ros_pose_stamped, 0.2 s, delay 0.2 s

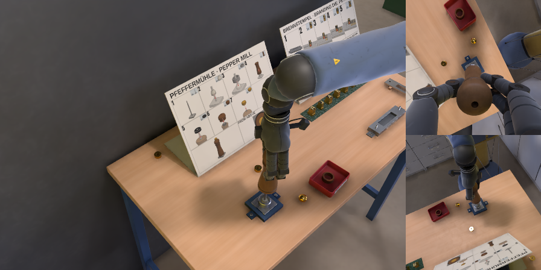R 642 -218 198, -3 -2 -100, -85 53 1, 29, tips 0 -28 176, 15 24 178, -15 24 178. Base. Camera 237 337 1034, 53 -43 -73, -63 -77 -1
pose: {position: {x: 0.6420, y: -0.2178, z: 0.1983}, orientation: {x: 0.483, y: -0.876, z: 0.004, w: 0.018}}
gripper: {position: 0.0288}
thumb: {thumb_x: 0.0000, thumb_y: -0.0276, thumb_z: 0.1762}
index: {index_x: 0.0152, index_y: 0.0239, index_z: 0.1777}
middle: {middle_x: -0.0152, middle_y: 0.0236, middle_z: 0.1777}
base: {forward: 0.0000, left: 0.0000, turn_left: 0.000}

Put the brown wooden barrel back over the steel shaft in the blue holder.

pose: {position: {x: 0.6426, y: -0.2185, z: 0.1627}, orientation: {x: 0.482, y: -0.876, z: 0.004, w: 0.015}}
gripper: {position: 0.0139}
thumb: {thumb_x: 0.0000, thumb_y: -0.0096, thumb_z: 0.1702}
index: {index_x: 0.0152, index_y: 0.0089, index_z: 0.1727}
middle: {middle_x: -0.0152, middle_y: 0.0086, middle_z: 0.1727}
